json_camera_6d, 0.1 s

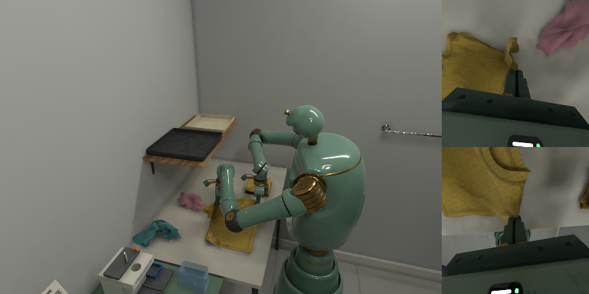R 195 291 1441, -2 89 46, 17 -45 88, 3. L -22 295 1450, -22 83 51, -1 -52 85, 3. Base. Camera 1010, -3 -90 -43
{"right": {"position": [0.195, 0.291, 1.441], "rotation": [-0.985, -0.092, 0.143, 0.169, -0.447, 0.878], "gripper": 0.003}, "left": {"position": [-0.022, 0.295, 1.450], "rotation": [-0.976, -0.178, -0.127, -0.015, -0.523, 0.852], "gripper": 0.003}, "base": [0.000, 0.000, 0.000]}

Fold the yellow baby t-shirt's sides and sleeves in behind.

{"right": {"position": [0.195, 0.277, 1.434], "rotation": [-0.998, -0.055, 0.041, 0.062, -0.461, 0.885], "gripper": 0.004}, "left": {"position": [-0.020, 0.291, 1.423], "rotation": [-0.968, -0.147, -0.203, -0.093, -0.542, 0.835], "gripper": 0.000}, "base": [0.000, 0.000, 0.000]}
